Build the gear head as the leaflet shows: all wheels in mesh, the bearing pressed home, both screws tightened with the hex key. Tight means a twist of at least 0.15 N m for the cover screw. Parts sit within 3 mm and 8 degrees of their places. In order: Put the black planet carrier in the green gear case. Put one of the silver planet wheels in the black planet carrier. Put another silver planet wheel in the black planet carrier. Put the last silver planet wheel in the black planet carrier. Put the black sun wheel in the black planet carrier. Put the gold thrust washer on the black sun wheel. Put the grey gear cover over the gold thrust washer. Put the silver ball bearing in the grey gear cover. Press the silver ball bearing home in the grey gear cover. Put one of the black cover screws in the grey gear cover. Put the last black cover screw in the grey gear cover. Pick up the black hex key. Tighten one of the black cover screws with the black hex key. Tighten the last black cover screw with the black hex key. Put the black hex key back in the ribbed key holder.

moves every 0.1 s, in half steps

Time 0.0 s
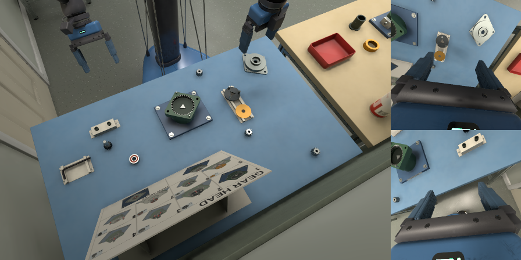C566 R425657379529580447405517473094e447625478 L548631383500600500584500554094e540595460

hold
B502499498
B506496494
B511493489
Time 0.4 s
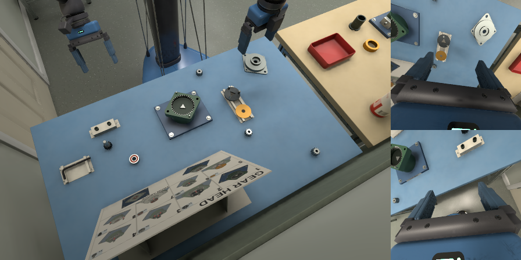C566 R423657378528580447405517474094e447625477 L546631381500600499585500553094e539595458

B516489484
B521485479
B525482474
B529480470
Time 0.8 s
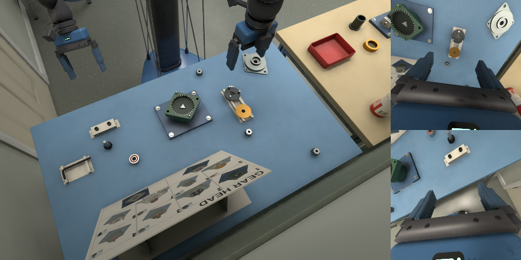C566 R413657370525580445403517481094e444625468 L536631364500600500588500547094e535595443

B531478468
B533476466
B534476465
B535476464
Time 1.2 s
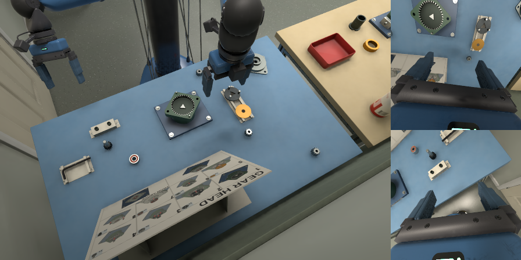C566 R397657359519580443402517491094e438625454 L519631340500600500593500537094e526595420

B534476465
B532477466
B530479469
B527481472
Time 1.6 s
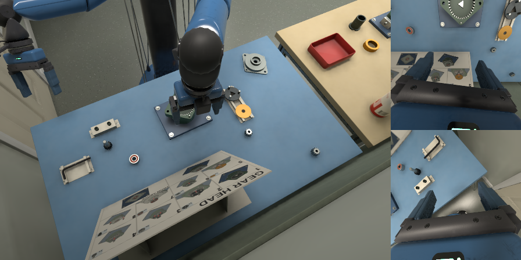C566 R381658350513580442401517501094e431625441 L500631320500600500596500528094e515595398

B523484476
B518487481
B513491486
B508494491
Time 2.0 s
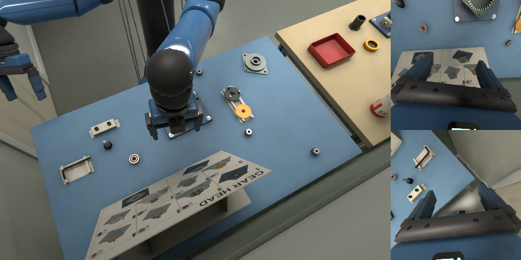C566 R372658347510580441402517506094e426625433 L489631310500600500597500523094e507595385

hold
hold
R506498502503498499460 L504500508497504501473
R532502488524492497460 L519512522489526498500
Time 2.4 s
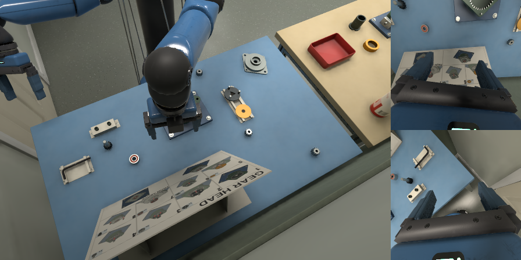C566 R373658347511582444402517506094e425625433 L489631311500600498598500519094e507596385

R559508470542486495460 L536528539483552493500
R582510459527480504500 L549538553485572490500
R597512455500474510460 L555542562490582483500
R603510456483472510471 L559542567492586480500
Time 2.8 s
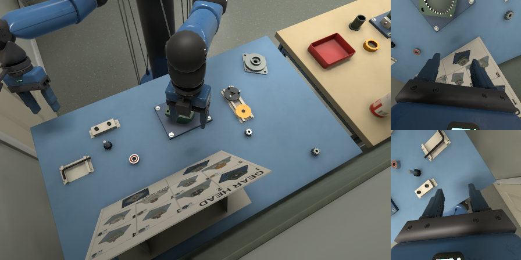C566 R391660337515589457401513492047e420625430 L500640322505599486593490464067e512610401

R604508457478474507500 L559540570494586477500
R603510456478474504500 L557540568495584472500
R602514454479474505500 L554542566494584469500
R600514452484474506500 L554542563497584469500
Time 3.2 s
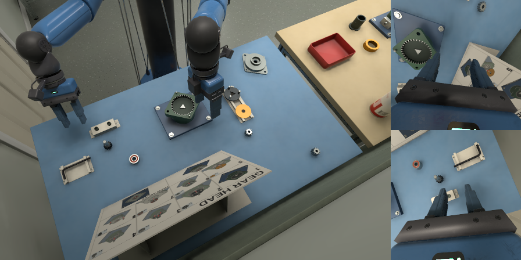C566 R414663327520583448404505472039e420625435 L513649337513596475549472417067e517621422

R598512453489476505500 L555540562498584467500
R583508460492480504500 L555540562499582463500
R566506470495482504500 L556540563501582460500
R537502484 L555538564504580459500
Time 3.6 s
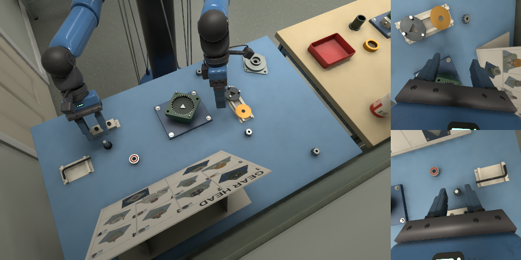C566 R430665319524582448409500458039e418625430 L525658351520591465482468407067e522625445

R512500496 L554538563505578457500
L552538562507576454500
L550536561508574452500
L544530552508564460500
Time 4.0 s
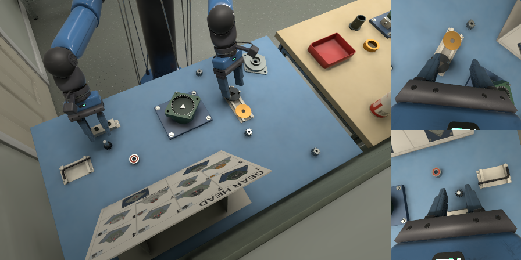C566 R431665319524582447409500458039e417625429 L536666364528585456427489432067e523624468

L535524541508548467500
L519514522505526479500
hold
L500500500500502500500
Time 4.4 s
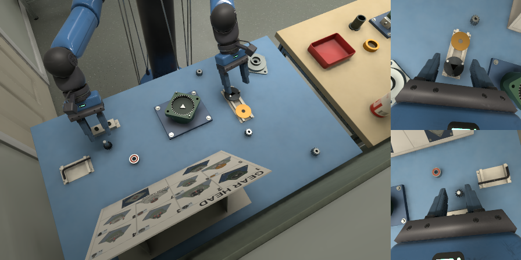C566 R431665319524582447409500458039e417625429 L540668368530583453416500446067e523622476

hold
hold
hold
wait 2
R498498499 L499498497
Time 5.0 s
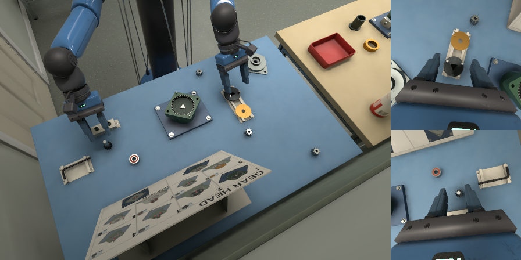C566 R431665319524582447409500458039e417625429 L540668368530583453416500446067e523622476

hold
hold
hold
L503522495500502500500
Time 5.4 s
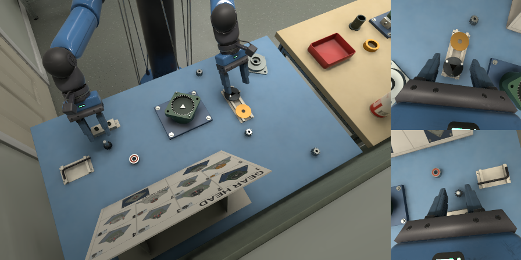C566 R430665319524582447409500458039e417625429 L540668368530583453416500446067e523622476

L507544490500504500500
L506546492
L502534497500502500500
L500516500
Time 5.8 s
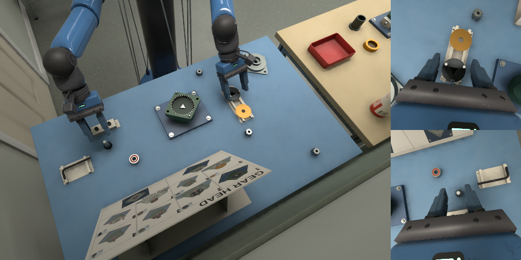C566 R430665319524582447409500458039e417625429 L541677366529583452415500448067e522622474

L499504502
hold
L500500500500500500460
L500500500500500500460
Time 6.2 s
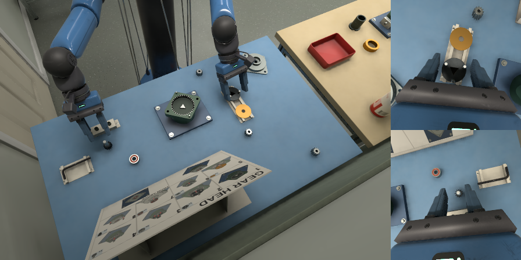C566 R430665319524581447409500458039e417625429 L541677366529583452415500448067e522622474

L500500500500500500460
hold
hold
L500498500500500500460
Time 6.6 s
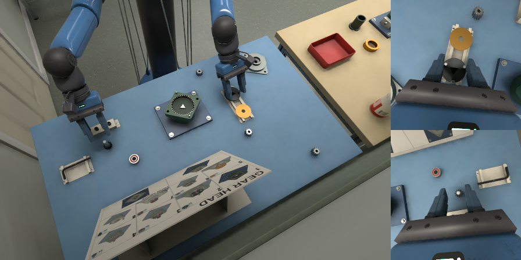C566 R430665319524582447409500458039e417625429 L541677366529583452415500448049e522622474

L502498501500500500490
L500498500500500500490
L500500500500500500490
hold
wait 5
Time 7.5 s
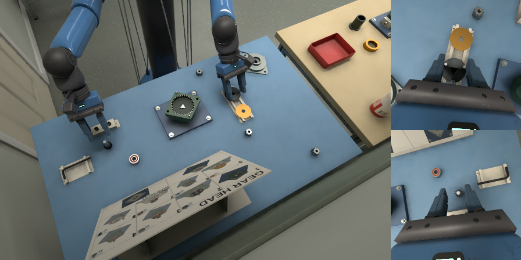C566 R430665319524582447409500458039e417625429 L541678366529583452415500448049e522622474

L496476499
L489454495500504500500
L469442486500514500500
L448440477500522500500
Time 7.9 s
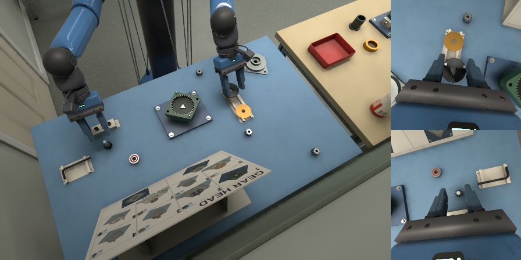C566 R430665319524582447409500458039e417625429 L536668365526583450411500454049e523622474

L432444468500528500500
L422452461500532500500
L413464460500532500500
L410478458499530502500
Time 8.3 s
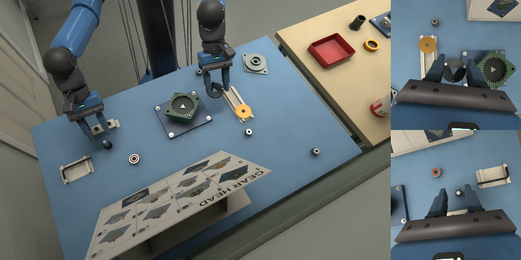C566 R430665319524582447409500458039e417625429 L518659356514583446403500475049e525624467

L407490458499530502500
L407496458502530501500
L411498461502530501500
L417502465499528502500
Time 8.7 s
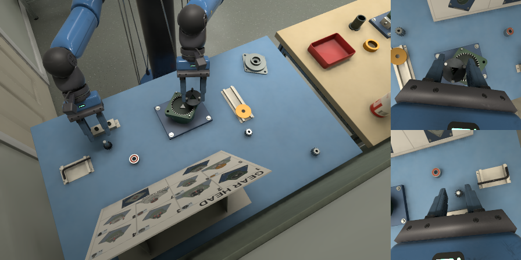C566 R430665319524582447409500458039e417625429 L499658348502583444400500497049e524625455

L440514474499520502500
L469524486500512500500
L486518495
hold
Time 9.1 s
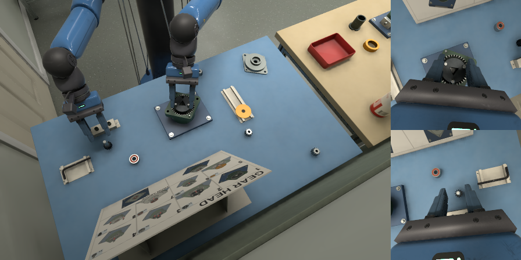C566 R430665319524582447409500458039e417625429 L492662345497583444400500505049e523625451

hold
hold
L502502501502500501500
L502506501
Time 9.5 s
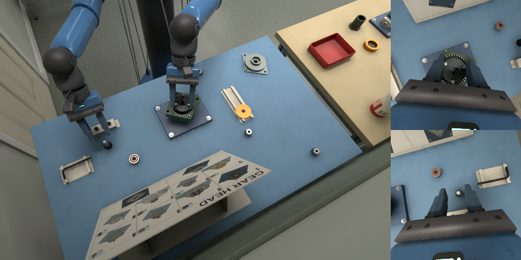C566 R430665319524582447409500458039e417625429 L492662345497583445400499505049e523625451

L503506499
L502508501
L499510502
L499510502
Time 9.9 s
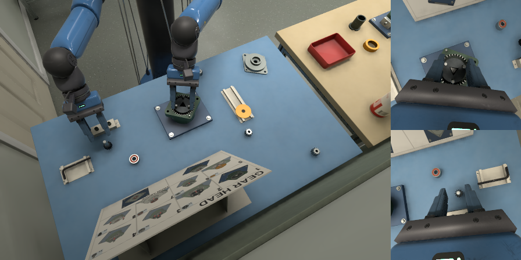C566 R430665319524582447409500458039e417625429 L492664345497583445400499505049e523625451

L500510500
L500510500
hold
hold
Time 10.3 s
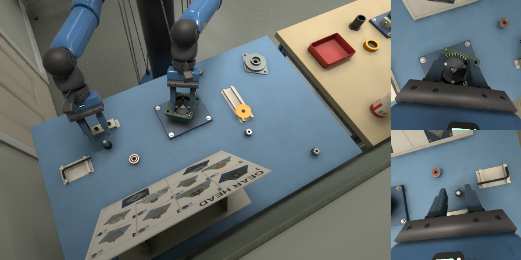C566 R430665319524582447409500458039e417625429 L492666345497583445400499505049e523625451

hold
L500500500
L500502500500498500510
L500502500500498500505
hold
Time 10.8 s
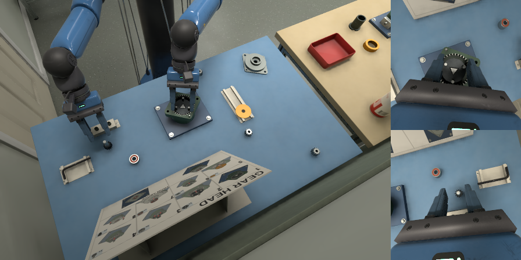C566 R430665319524582447409500458039e417625429 L492666345497583445400499504058e523625451

hold
hold
hold
L502496501
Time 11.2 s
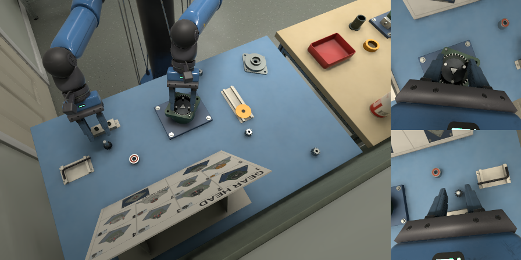C566 R430665319524582447409500458039e417625429 L492666345497583445400499504054e523625451

L501478506
L504460512500500500491
L511462537500496500500
L521474565500490500500
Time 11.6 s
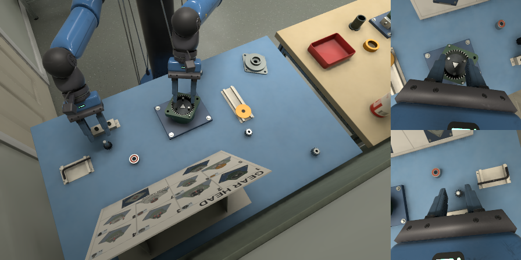C566 R430665319524582448409500458039e417625429 L494659351498583445400499502045e524625454

L527484584500488500500
L528488590501488498500
L529496592501488498500
L527504591500488500500
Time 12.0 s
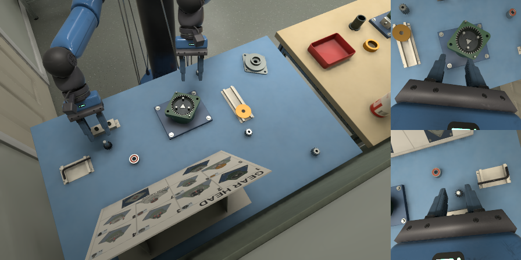C566 R430665319524581447409500458039e417625429 L500658371504584445400500493045e533623471

L528520587500488500500
L527534581502488501500
L523546576502488501500
L521552568501488498500
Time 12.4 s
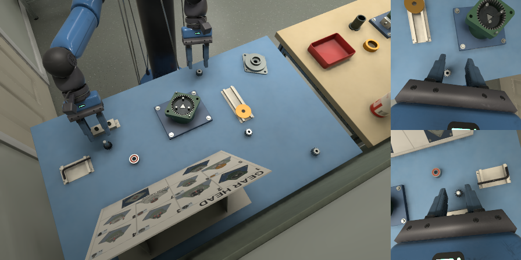C566 R430665319524581447409500458039e417625429 L506666388509584446401499484045e545616484

L517548553501490498500
L513536538500494500500
L506520519
L501506506
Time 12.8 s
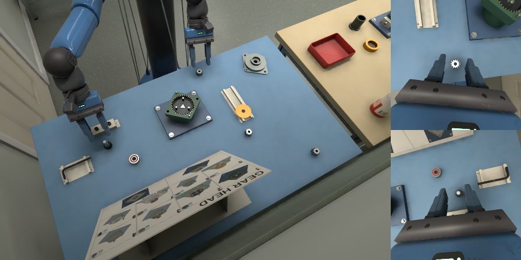C566 R430665319524582447409500458039e417625429 L508672395511584446402500480045e554612486

hold
hold
L498514496500510500500
L496528492500520500500
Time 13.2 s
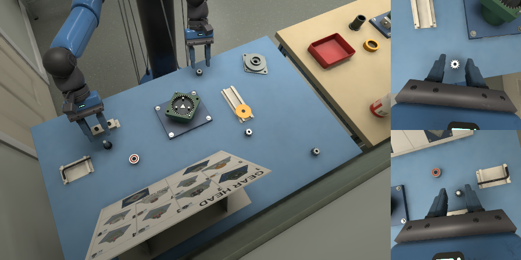C566 R430665319524582447409500458039e417625429 L508674394508584446401500485045e553612487

L497532493500520500500
L497528493500514500500
L498524496500508500500
L500522500
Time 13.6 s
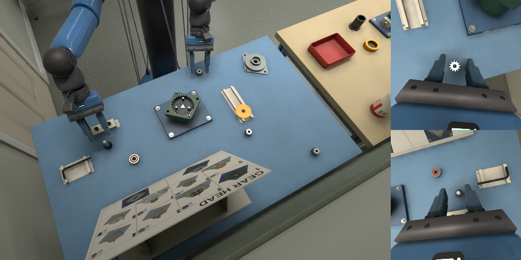C566 R430665319524582447409500458039e417625429 L507680393503584445400500494045e549612489

L502514501
L500504500
hold
L500498500500500500460
L500498500500500500460
L499500502500500500460
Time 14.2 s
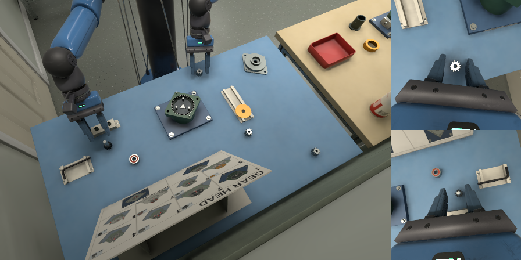C566 R430665319524582447409500458039e417625429 L508682393503584445400500494045e549612489

hold
L500500500500500500468
hold
hold
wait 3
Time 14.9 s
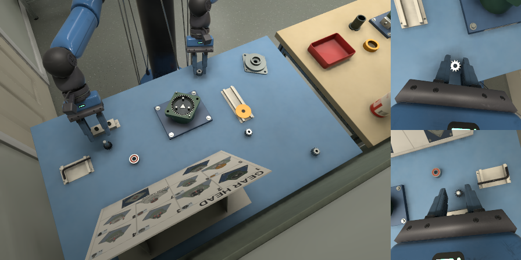C566 R430665319524582447409500458039e417625429 L507682393503584445400500494026e549612489

L499478497
L498454492
L495440472500496500500
L491436453500494500500
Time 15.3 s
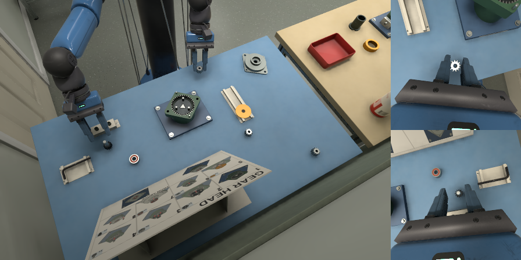C566 R430665319524581447409500458039e417625429 L507673391504584445400500493026e547613489

L489436439500494500500
L486440428500492500500
L485452419500492500500
L485468412501492498500
